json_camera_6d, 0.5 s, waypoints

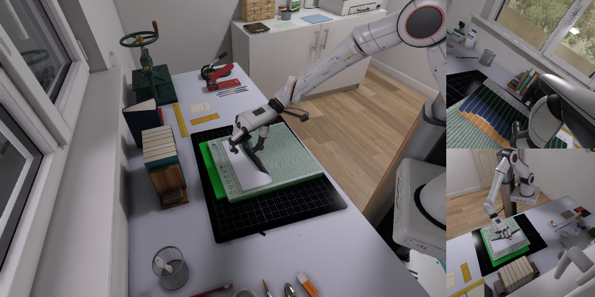R 79 16 919, -25 83 51, -90 1 -45, 33, tips 22 29 160, 22 104 162, 9 62 106, -14 57 94, -31 55 84. Camera 731, -8 -73 -68
{"arm": {"position": [0.079, 0.016, 0.919], "rotation": [0.370, 0.564, -0.738, -0.895, 0.005, -0.445], "gripper": 0.033, "thumb": [0.022, 0.029, 0.160], "index": [0.022, 0.104, 0.162], "middle": [0.009, 0.062, 0.106], "ring": [-0.014, 0.057, 0.094], "little": [-0.031, 0.055, 0.084]}}

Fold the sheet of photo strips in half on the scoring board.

{"arm": {"position": [0.071, 0.038, 0.942], "rotation": [0.383, 0.560, -0.735, -0.850, -0.099, -0.518], "gripper": 0.033, "thumb": [0.022, 0.029, 0.160], "index": [0.022, 0.104, 0.162], "middle": [0.009, 0.062, 0.105], "ring": [-0.014, 0.057, 0.093], "little": [-0.030, 0.056, 0.084]}}
